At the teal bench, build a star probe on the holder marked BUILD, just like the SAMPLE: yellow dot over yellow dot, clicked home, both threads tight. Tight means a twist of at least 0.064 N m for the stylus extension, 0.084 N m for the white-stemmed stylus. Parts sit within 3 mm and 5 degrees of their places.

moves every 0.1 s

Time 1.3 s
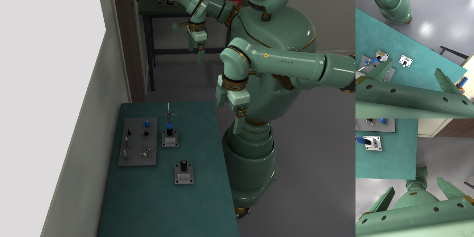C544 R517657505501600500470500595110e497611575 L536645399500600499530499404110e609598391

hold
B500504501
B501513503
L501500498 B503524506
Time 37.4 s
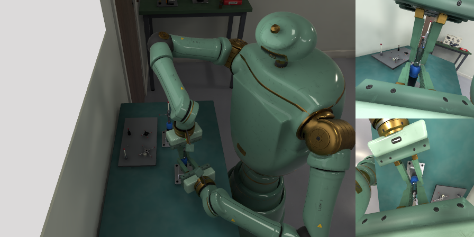C544 R504692400499600501408500460012e483621468 L502699403452511587588500548024e595703329

hold
R500501500500500500508
hold
hold
hold
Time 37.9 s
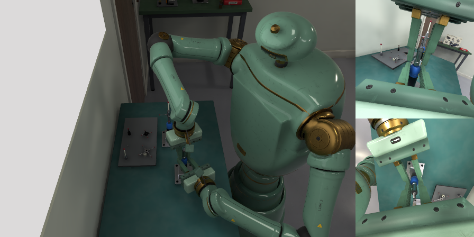C544 R504692400499600501408500460020e483621468 L502699402452511587588500548024e595703329

R501499501500495500500
R500499501500475500500
R500499500500453500500
R500500500500442500500
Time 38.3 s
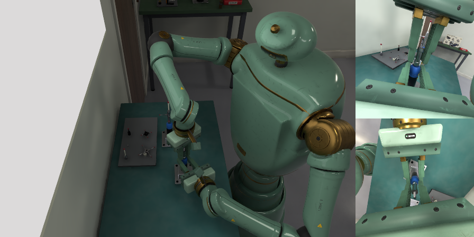C544 R504692400499600501429500430020e484620468 L502699402452511587588500548024e595703329

R500500500500440500500
R500500500500440500500
R500499499500440500500
R500499499500440500500
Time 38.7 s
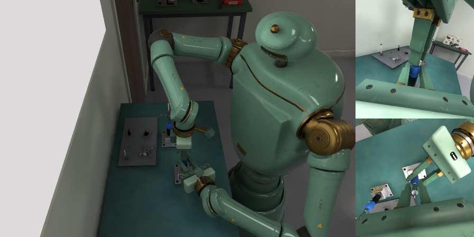C544 R504692400499600500510500401020e484618467 L502699402452511587588500548024e595703329

R500499500500440500500
R500500500500440500500
R500500500500440500500
R501500500499440500500
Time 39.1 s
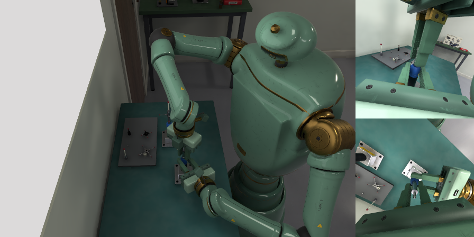C544 R503692400500600500584500446020e485616467 L502699402452511587588500548024e595703329

R501499500499440500500
R500499500500440500500
R500499500500440500500
R500500501500441500500
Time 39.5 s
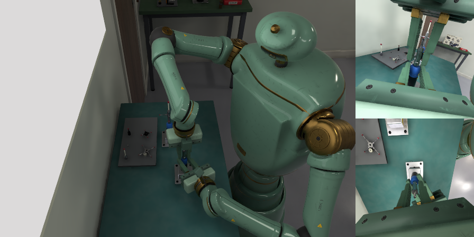C544 R503692400500600499595500532020e486615467 L502699402452511587588500548024e595703329

R500500501500441500500
R501500500500440500500
R501500500500440500500
R500500500500440500500
